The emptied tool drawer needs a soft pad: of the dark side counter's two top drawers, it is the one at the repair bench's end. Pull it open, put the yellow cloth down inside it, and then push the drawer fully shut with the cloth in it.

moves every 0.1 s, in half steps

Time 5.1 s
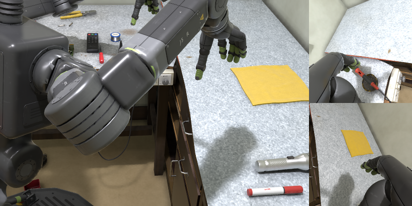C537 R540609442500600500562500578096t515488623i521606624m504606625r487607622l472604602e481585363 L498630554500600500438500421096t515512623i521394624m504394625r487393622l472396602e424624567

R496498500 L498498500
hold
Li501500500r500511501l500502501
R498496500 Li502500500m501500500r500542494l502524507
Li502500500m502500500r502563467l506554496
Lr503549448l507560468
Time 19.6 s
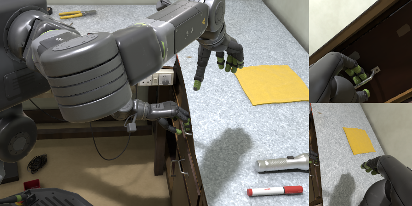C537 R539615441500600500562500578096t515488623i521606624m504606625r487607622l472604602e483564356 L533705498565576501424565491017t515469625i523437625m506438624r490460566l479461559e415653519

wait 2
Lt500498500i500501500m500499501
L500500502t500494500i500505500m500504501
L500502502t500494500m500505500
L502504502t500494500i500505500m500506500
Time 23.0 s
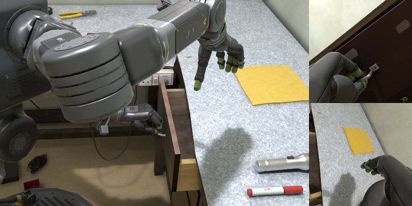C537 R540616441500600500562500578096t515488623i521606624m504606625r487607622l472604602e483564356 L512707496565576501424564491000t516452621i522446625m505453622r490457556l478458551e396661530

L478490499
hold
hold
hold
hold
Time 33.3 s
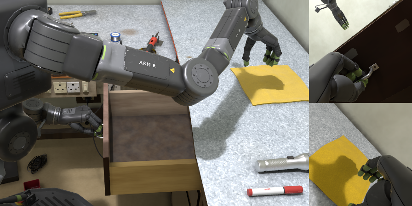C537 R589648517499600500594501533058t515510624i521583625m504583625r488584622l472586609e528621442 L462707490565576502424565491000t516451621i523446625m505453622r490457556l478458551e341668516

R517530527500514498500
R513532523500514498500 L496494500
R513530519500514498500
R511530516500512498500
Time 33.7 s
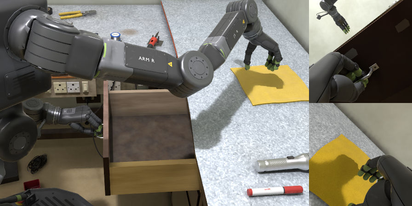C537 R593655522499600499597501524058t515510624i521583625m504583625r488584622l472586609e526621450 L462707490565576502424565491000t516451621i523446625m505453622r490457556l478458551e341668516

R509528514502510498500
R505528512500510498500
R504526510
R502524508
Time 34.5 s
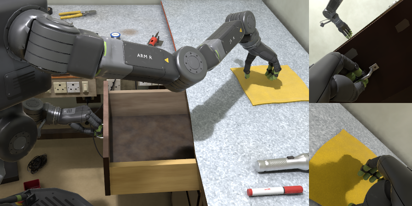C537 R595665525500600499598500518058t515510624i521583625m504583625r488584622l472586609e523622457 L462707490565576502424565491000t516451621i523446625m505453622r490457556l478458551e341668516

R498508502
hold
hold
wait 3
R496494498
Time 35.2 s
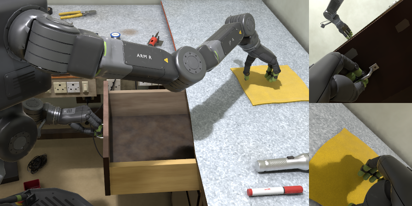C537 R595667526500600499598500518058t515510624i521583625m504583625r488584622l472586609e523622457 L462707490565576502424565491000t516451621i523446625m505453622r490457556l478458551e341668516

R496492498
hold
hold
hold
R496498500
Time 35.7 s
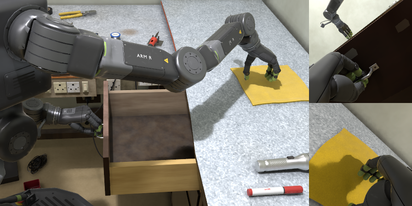C537 R595667525500600499598500518058t515510624i521583625m504583625r488584622l472586609e523622457 L462707490565576502424565491000t516451621i523446625m505453622r490457556l478458551e341668516

R496504500
R496508500
R498510500
R498508500
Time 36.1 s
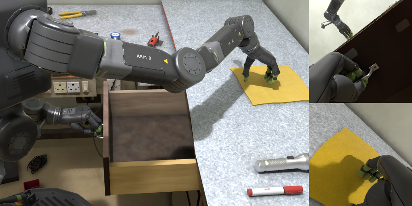C537 R595669526500600499598500518058t515510624i521583625m504583625r488584622l472586609e523623457 L462707490565576502424565491000t516451621i523446625m505453622r490457556l478458551e341668516

R498508500
R498508500
R498508500
R496506498
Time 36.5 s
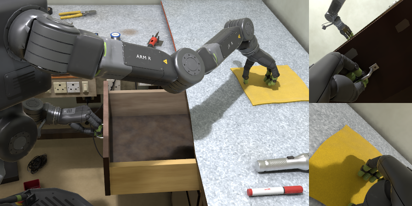C537 R595671526500600499598500518058t515510624i521583625m504583625r488584622l472586609e522623458 L462707490565576502424565491000t516451621i523446625m505453622r490457556l478458551e341668516

R496504498
R498504498
R498504500
hold
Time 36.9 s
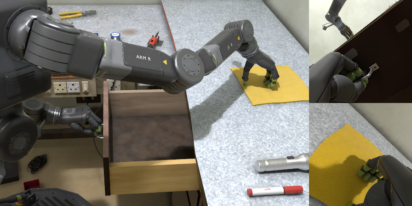C537 R595672525500600500598500518058t515510624i521583625m504583625r488584622l472586609e522624458 L462707490565576502424565491000t516451621i523446625m505453622r490457556l478458551e341668516

R496502500
R498504500
R498504500
R498496500m500501500 L498498500
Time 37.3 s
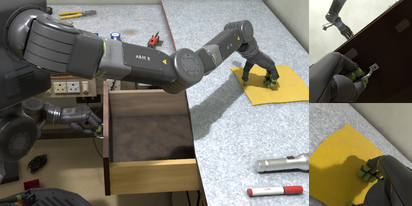C537 R595673525500600500598500518058t515510624i521583625m504583625r488584622l472586609e522624458 L462707490565576502424565491000t516451621i523446625m505453622r490457556l478458551e341668516

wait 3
Rt501500500
hold
hold
R496500500
hold
R498502500
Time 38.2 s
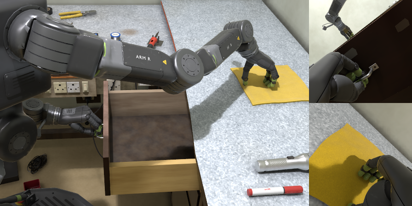C537 R595673525500600500598500518058t515510624i521584625m504584625r488584622l472586609e522624458 L462707490565576502424565491000t516451621i523446625m505453622r490457556l478458551e341668515

R498502500
Rt500500501
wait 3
Rt500502500i500498500m500500501r500497500l500497500
Rt501516498i500491500m500495500r500494500l500494500
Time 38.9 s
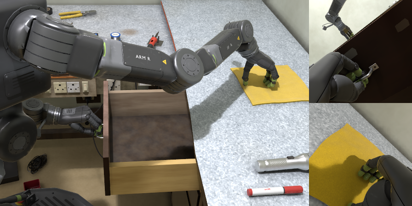C537 R595673525500600500598500518057t515511625i521583625m504583625r488583622l473584609e522624458 L462707490565576502424565491000t516450621i523446625m505453622r490457556l478458551e341668515

R498504500t502533493i500482498m500491499
Rt504545484i499474494m500485496r500494500l500495500
R496504500t504536484i499475493m500483496r500490500l500491500
R496504500t502521490i500481495m500486498r500488500l500488500
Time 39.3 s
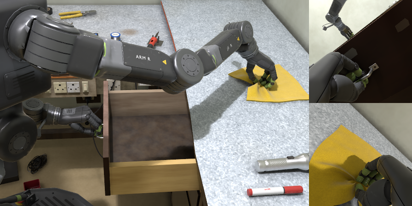C537 R595673526500600500598500518004t517547616i520565623m504568622r488575622l472576609e522624458 L462707490565576502424565491000t516450621i523446625m505453622r490457556l478458551e341668515

Ri500481495m500490499r500490500l500490500
R498504498t502518491i500480494m500491499r500492500l500492500
R496506500t502521488i499478492m501490497r500493500l500493500
Rt503522487i499477491m501490497r500494500
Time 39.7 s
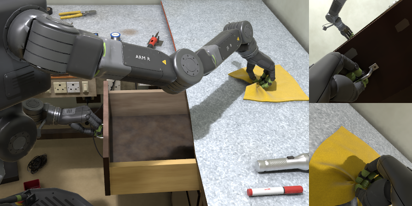C537 R595673526501600500598499518001t517546618i519563624m504561623r488561622l472563609e522624458 L462707490565576502424565491000t516450621i523446625m505453622r490457556l478458551e341668515

R496508498t503523487i500477491m501490497r500495500l500496500
Rm500490497
Rt503524486i500476490m500489496r500497500l500497500
Rt502525485i498475490m500489496
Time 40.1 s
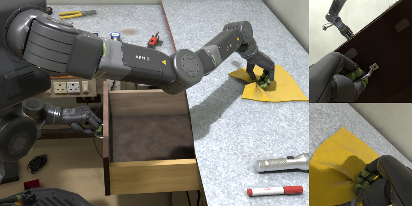C537 R595673526501600500598499518000t518547619i520562625m504559624r488558622l472560609e522624458 L462707490565576502424565491000t516450621i523446625m505453622r490457556l478458551e341668515

R498508498r500498500l500498500
Rt504526485m501490496
Ri504475490m501490496r500498500l500498500
Rt504527484i504474490m501489496
Rt502528484i501473489r500498499l501498500
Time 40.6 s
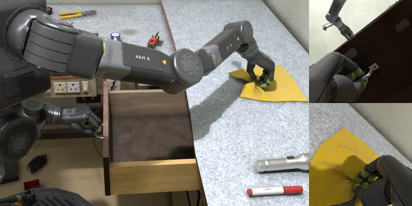C537 R595673525501600500598499518000t521546619i522562626m503555623r488555622l472557609e522624458 L462707490565576502424565491000t516450621i523446625m505453622r490457556l478458551e341668515

R496508500t500529482i498473488m501491496r500498499l501498500
Ri498472488m501491496r500497500l500498500
R496508500t500530482m501491496l500498500
hold
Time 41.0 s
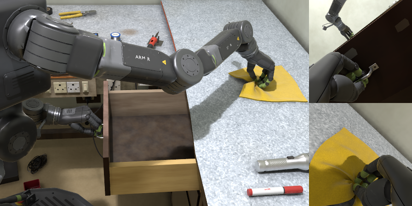C537 R595673526501600500598499518000t521546620i521561626m503554623r487552622l472554609e522624458 L462707490565576502424565491000t516450621i523446625m505453622r490457556l478458551e341668515

Rt501531481i498471487m502490496r500498500l500498500
Ri498470487
hold
R496508500t501531480m500490495
Rt501532480i498470486m500490495r500499500l500499500
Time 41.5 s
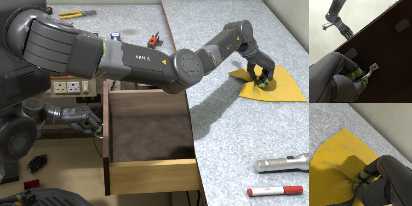C537 R595672526501600500598499518000t521546621i521561627m504553624r487550622l472552609e522624458 L462707490565576502424565491000t516450621i523446625m505453622r490457556l478458551e341668515

R496506500
Ri498469486
R498508498500500502500t501532479m500489494
hold
Rt501533479r500499500l500499500
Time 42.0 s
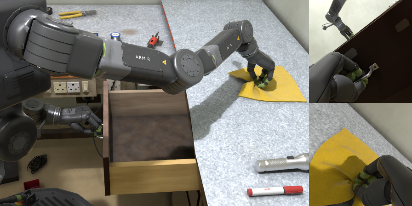C537 R595672526501600501598499518000t521546621i521561627m502551623r487550622l472551609e522624457 L462707490565576502424565491000t516450621i523446625m505453622r490457556l478458551e341668515

Rm503491496
Ri498468486m503491496
R496508500
R496508500t501534478m500490495r500499500
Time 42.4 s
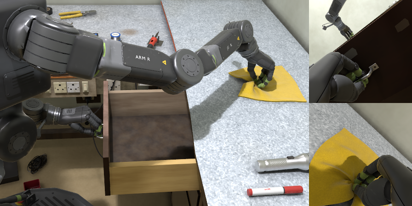C537 R595672526501600501598499518000t521546621i521561627m505551624r487549622l472550609e522624457 L462707490565576502424565491000t516450621i523446625m505453622r490457556l478458551e341668515

Ri498468485l500499500
R496506498
R498504496m502490495
R498498496
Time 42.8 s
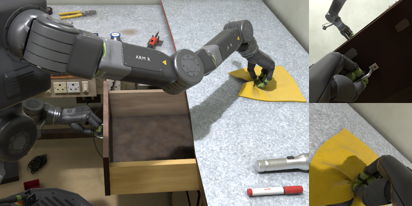C537 R595672526501600501598499518000t520546622i521561627m503551624r487548622l472549609e522624457 L462707490565576502424565491000t516450621i523446625m505453622r490457556l478458551e341668515

R498492496
R498486498
R498478498
R496472500
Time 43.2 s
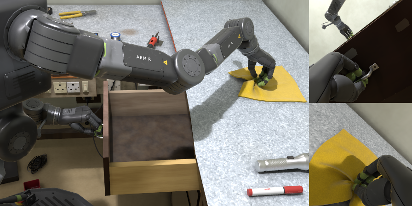C537 R595670525500600500598500518000t521546622i521561627m505551624r487548622l472549609e522624457 L462707490565576502424565491000t516450621i523446625m505453622r490457556l478458551e341668515

R496466500
R496462500
R494458500
R492458500
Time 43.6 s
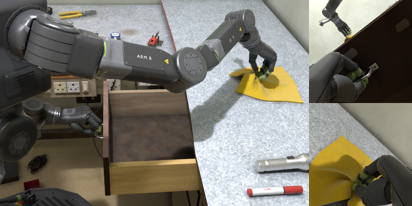C537 R594663525500600500598500518000t521546622i521561627m505551624r487548622l472549609e523622456 L462707490565576502424565491000t516450621i523446625m505453622r490457556l478458551e341668515

R490460498
R490462498
R490462498
R492468498
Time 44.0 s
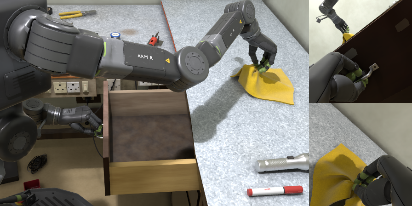C537 R593656525500600500598500518000t521546622i521561627m505551624r487548622l472549609e524621455 L462707490565576502424565491000t516450621i523446625m505453622r490457556l478458551e341668515

R494480498
hold
hold
R498496500
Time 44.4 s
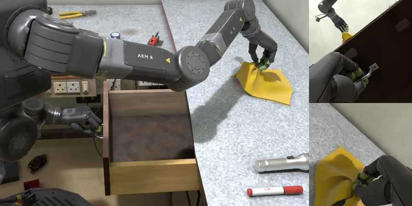C537 R593655525500600500598500518000t521546622i521561627m505551624r487548622l472549609e525620455 L462707490565576502424565491000t516450621i523446625m505453622r490457556l478458551e341668515

hold
hold
hold
hold
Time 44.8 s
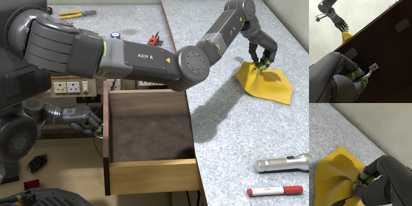C537 R593655525500600500598500518000t521546622i521561627m505551624r487548622l472549609e525620455 L462707490565576502424565491000t516450621i523446625m505453622r490457556l478458551e341668515

hold
R496484500
R494470500
R490458498
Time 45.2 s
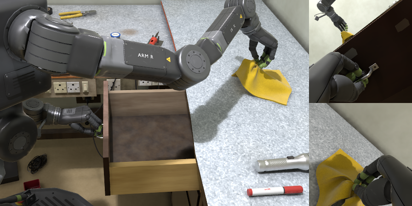C537 R592652525500600500598500518000t521546622i521561627m505551624r487548622l472549609e525619455 L462707490565576502424565491000t516450621i523446625m505453622r490457556l478458551e341668515

R488458497
R486456495
R484452495
R480450495
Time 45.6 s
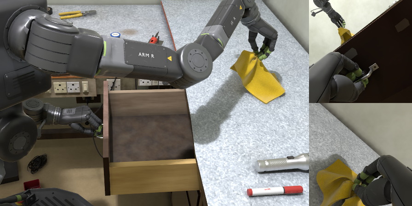C537 R590643524500600500598500518000t521546622i521561627m505551624r487548622l472549609e526618454 L462707490565576502424565491000t516450621i523446625m505453622r490457556l478458551e341668515

R476450493
R472450491
R467450489e509488486
R463454488500502500500
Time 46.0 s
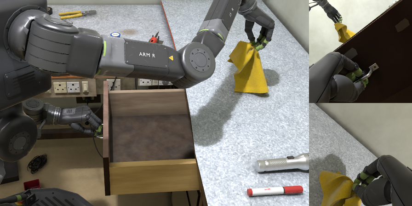C537 R585634522500600500598500518000t521546622i521561627m505551624r487548622l472549609e527616452 L462707490565576502424565491000t516450621i523446625m505453622r490457556l478458551e341668515

R459458484
R453460482
R449462482
R445466480498500502500
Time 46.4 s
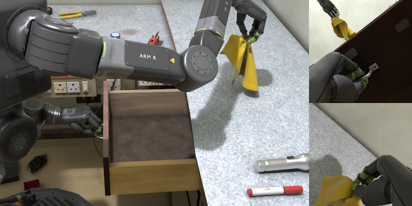C537 R576627519501600500599499517000t521546622i521561627m505551624r487548622l472549609e529616448 L462707490565576502424565491000t516450621i523446625m505453622r490457556l478458551e341668515

R441470479
R437472477
R435476477
R433480475
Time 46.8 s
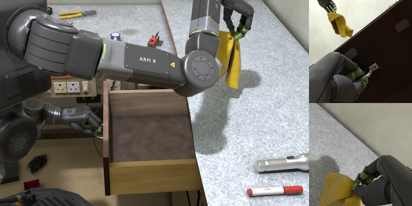C537 R564623514500600500599500517000t521546622i521561627m505551624r487548622l472549609e529617445 L462707490565576502424565491000t516450621i523446625m505453622r490457556l478458551e341668515

R431484475500502500500e509490470
R429488475e520460451
R429492473e525440441
R429496471e522440445
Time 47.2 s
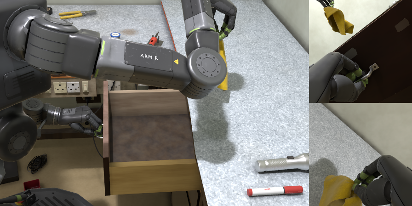C537 R551621509501600500599499516000t521546622i521561627m505551625r487548622l472549609e532612437 L462707490565576502424565491000t516450621i523446625m505453622r490457556l478458551e341668515

R431500471e516444453
R433502473e510450462
R435506475e507456470
R435508477e505462476
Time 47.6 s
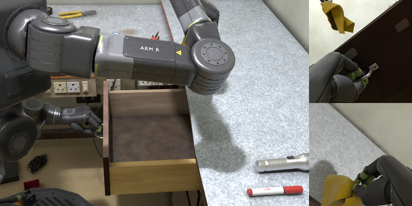C537 R539622503501600500599499516000t521546622i521561627m505551625r487548622l472549609e534603429 L462707490565576502424565491000t516450621i523446625m505453622r490457556l478458551e341668515

R439512477e503468482
R443514479500502502500e503474486
R447518480e502480490
R451520482e500486494
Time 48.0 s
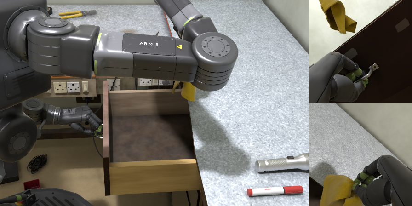C537 R528626499501600500599499515000t521546622i521561627m505551625r487548622l472549609e535597426 L462707490565576502424565491000t516450621i523446625m505453622r490457556l478458551e341668515

R453524484e500490496
R459526486e500496500
R464528490e500500502
R470528491e500498502
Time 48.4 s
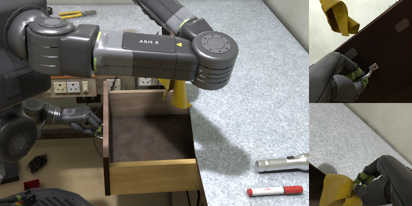C537 R520631496500600500599500515000t521546622i521561627m505551625r487548622l472549609e535596425 L462707490565576502424565491000t516450621i523446625m505453622r490457556l478458551e341668515

R474530491e500492498
R478532491e500488498
R480530495e500486500
R484530497e500488502
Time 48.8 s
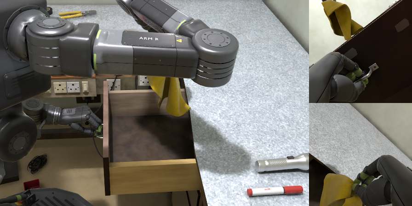C537 R517637494500600500599500515000t521546622i521561627m505551625r487548622l472549609e535595425 L462707490565576502424565491000t516450621i523446625m505453622r490457556l478458551e341668515

R486530499e500490504
R490530498e498498506
R492526498
R494524498
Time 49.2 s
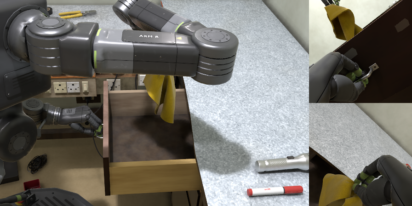C537 R515644494500600500599500515000t521546622i521561627m505551625r487548622l472549609e535594426 L462707490565576502424565491000t516450621i523446625m505454622r490457556l478458551e341668515

R496522498500502500500
hold
R498504502
hold
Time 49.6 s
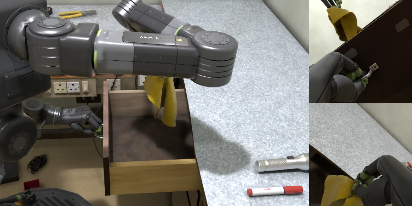C537 R515646494500600500599500514000t521546622i521561627m505551625r487548622l472549609e535596426 L462707490565576502424565491000t516450621i523446625m505453622r490457556l478458551e341668515

hold
hold
hold
hold
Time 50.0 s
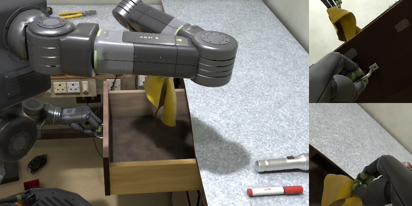C537 R515646494500600500599500514000t521546622i521561627m505551625r487548622l472549609e535596426 L462707490565576502424565491000t516450621i523446625m505453622r490457556l478458551e341668515

R498500502
hold
hold
hold
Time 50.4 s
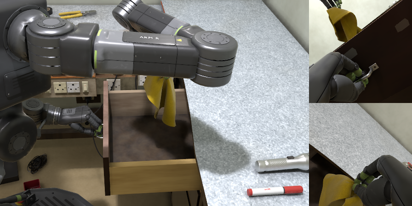C537 R515646494500600500599500514000t521546622i521561627m505551625r487548622l472549609e535596426 L462707490565576502424565491000t516450621i523446625m505454622r490457556l478458551e341668515

hold
hold
hold
hold
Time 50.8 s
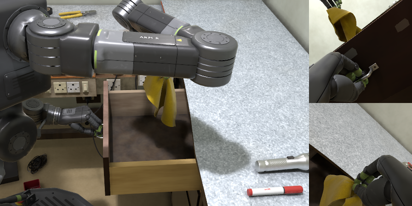C537 R515646494500600500599500514000t521546622i521561627m505551625r487548622l472549609e535596426 L462707490565576502424565491000t516450621i523446625m505453622r490457556l478458551e341668515

hold
hold
hold
hold
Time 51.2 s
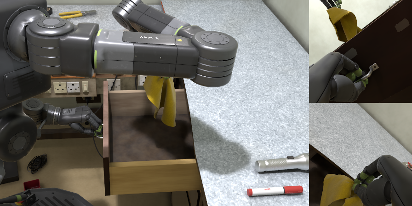C537 R515646494500600500599500514000t521546622i521561627m505551625r487548622l472549609e535596426 L462707490565576502424565491000t516450621i523446625m505454622r490457556l478458551e341668515

hold
hold
hold
hold
hold
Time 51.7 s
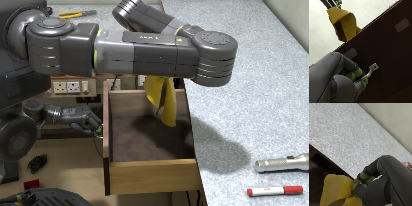C537 R515646494500600500599500514000t521546622i521561627m505551625r487548622l472549609e535596426 L462707490565576502424565491000t516450621i523446625m505454622r490457556l478458551e341668515

hold
hold
hold
R502504500
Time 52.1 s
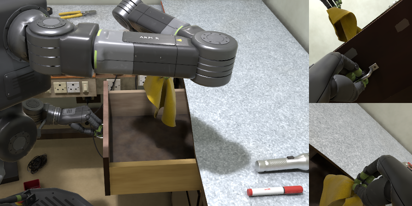C537 R515646494500600500599500514000t521546622i521561627m505551625r487548622l472549609e535596426 L462707490565576502424565491000t516450621i523446625m505454622r490457556l478458551e341668515

R504512500
R506518502
R506518502
R506520502
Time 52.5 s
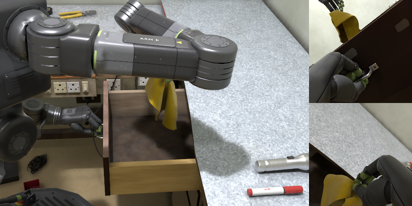C537 R516650494500600500599500514000t521546622i521561627m505551625r487548622l472549609e535597425 L462707490565576502424565491000t516450621i523446625m505454622r490457556l478458551e341668515

R506524502
R504528502
R504530502
R504530502
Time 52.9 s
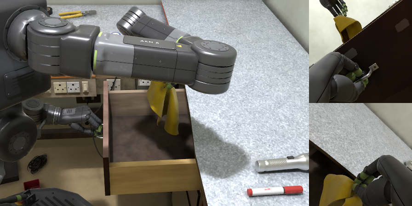C537 R517655494500600500599500514000t521546622i521561627m505551625r487548622l472549609e535600425 L462707490565576502424565491000t516450621i523446625m505454622r490457556l478458551e341668515

R504532502
R502534500e500508500
R500536500
R498536502500500502500
